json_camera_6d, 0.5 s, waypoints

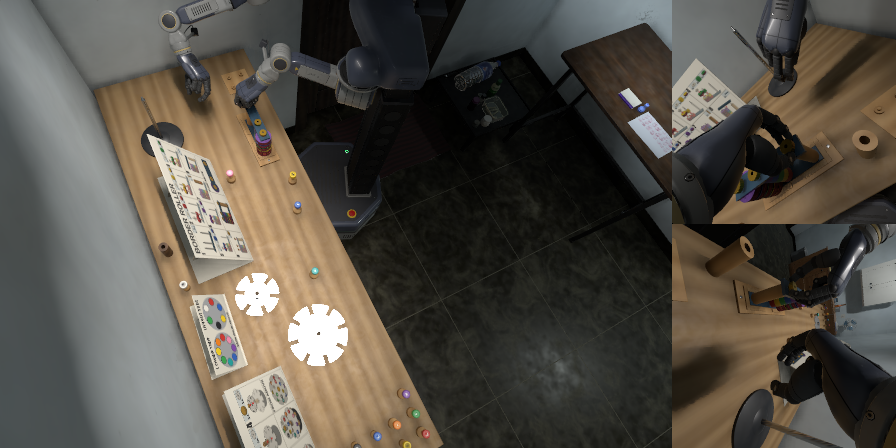R -495 -458 1456, -34 71 62, 89 46 -5, 32, tips 15 23 124, 24 70 125, 6 71 126, -10 40 66, -22 39 60. L -309 -433 1469, -12 34 93, 93 -28 22, 17, tips 15 -31 124, 24 -63 125, 6 -63 124, -10 -40 59, -21 -40 53. Base. Camera 1393, 13 -35 -93
{"right": {"position": [-0.495, -0.458, 1.456], "rotation": [0.319, -0.533, 0.784, 0.886, 0.461, -0.048], "gripper": 0.032, "thumb": [0.015, 0.023, 0.124], "index": [0.024, 0.070, 0.125], "middle": [0.006, 0.071, 0.126], "ring": [-0.010, 0.040, 0.066], "little": [-0.022, 0.039, 0.060]}, "left": {"position": [-0.309, -0.433, 1.469], "rotation": [-0.339, -0.897, 0.283, 0.933, -0.282, 0.222], "gripper": 0.017, "thumb": [0.015, -0.031, 0.124], "index": [0.024, -0.063, 0.125], "middle": [0.006, -0.063, 0.124], "ring": [-0.010, -0.040, 0.059], "little": [-0.021, -0.040, 0.053]}, "base": [0.000, 0.000, 0.000]}

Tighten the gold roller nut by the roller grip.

{"right": {"position": [-0.495, -0.457, 1.457], "rotation": [0.319, -0.533, 0.783, 0.886, 0.461, -0.048], "gripper": 0.032, "thumb": [0.016, 0.023, 0.124], "index": [0.024, 0.070, 0.125], "middle": [0.006, 0.071, 0.126], "ring": [-0.010, 0.040, 0.066], "little": [-0.021, 0.039, 0.060]}, "left": {"position": [-0.310, -0.432, 1.468], "rotation": [0.651, -0.680, 0.337, 0.749, 0.646, -0.144], "gripper": 0.003, "thumb": [0.016, -0.044, 0.120], "index": [0.022, -0.056, 0.124], "middle": [0.006, -0.059, 0.123], "ring": [-0.011, -0.042, 0.056], "little": [-0.022, -0.042, 0.051]}, "base": [0.000, 0.000, 0.000]}
